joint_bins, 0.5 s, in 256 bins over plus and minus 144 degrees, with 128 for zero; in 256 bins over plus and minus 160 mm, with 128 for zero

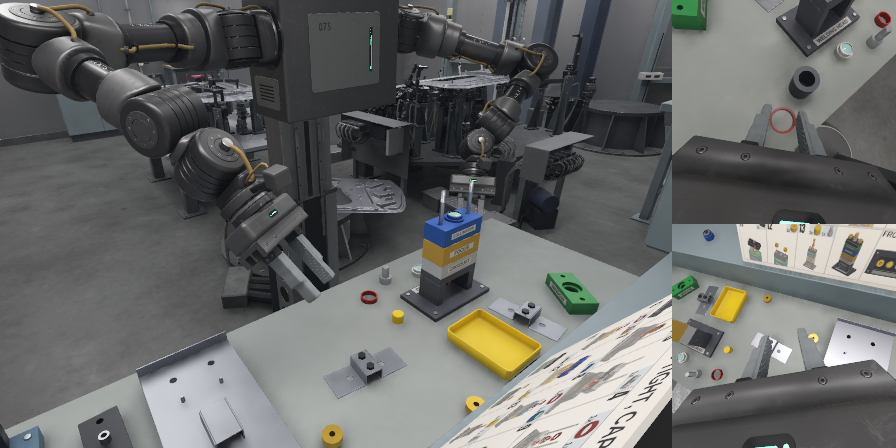R joints 101 73 -121 106 -25 -4 -90, 579 -433 216, 61 35 -71, 50 -87 0, 37. L joints 71 47 -122 122 -8 -35 -102, 426 142 61, 37 -49 -79, -80 -60 0, 35. Torso joints 892. Base. Camera 953 -681 528, -71 54 -45, 61 79 -2

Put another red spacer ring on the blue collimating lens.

128 128 128 128 128 128 128 86 131 126 129 129 124 129 131 60 128 128 128 128
